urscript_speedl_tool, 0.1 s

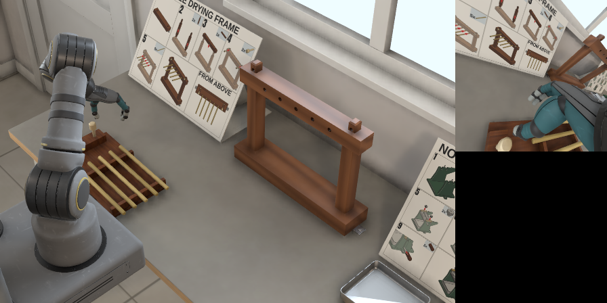R -329 1183 1472, -4 99 15, 100 3 6, 53, tips 12 7 105, 17 72 105, 4 72 106. Base. Camera 1280, -1 67 75, 100 2 0

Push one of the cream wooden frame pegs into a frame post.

speedl(in_tool([-0.011, -0.096, -0.023, -0.08, -0.38, 0.19]), a=5)
rq_move(87)
set_thumb([0.000, 0.000, 0.000])
set_index([0.000, 0.000, 0.000])
set_middle([0.000, 0.000, 0.000])
set_base([0.000, 0.000, 0.00])
